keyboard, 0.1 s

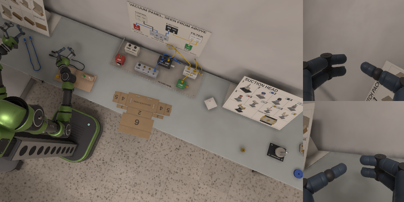R -588 1328 693, 13 6 99, 99 -7 -13, 22, tips 0 -20 129, 12 19 130, -12 19 130. L -822 1115 737, 47 -51 72, 45 84 31, 23, tips 0 20 130, 12 -20 131, -12 -19 131. Base. Camera 1438, 0 97 23, 100 0 0

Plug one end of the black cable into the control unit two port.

B 0 5 0.0
